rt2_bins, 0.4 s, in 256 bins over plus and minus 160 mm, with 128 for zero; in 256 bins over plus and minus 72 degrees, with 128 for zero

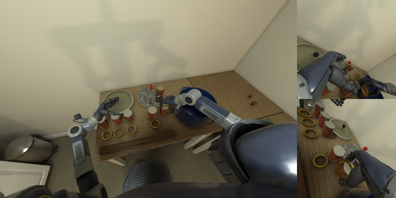R 440 -230 145, -1 -2 -100, 79 61 -2, 63, tips 15 9 125, 24 86 125, 6 87 125, -10 43 56, -22 42 51. L 481 91 236, 3 -100 -7, -100 -3 0, 96, tips 15 12 123, 21 -106 124, 4 -106 125, -12 -107 122, -28 -104 102. Base. Camera 106 -18 743, 60 -14 -79, -23 -97 0

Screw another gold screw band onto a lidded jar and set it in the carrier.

0 142 126 131 128 128 203 127 128 128 128 128 128 128 128 128 128 128 128 128 128 128 128 128 128 128 128 128 128 0 128 128 128 128 128 128 128 128 128 128 128 128 128 128 128 128 128 128
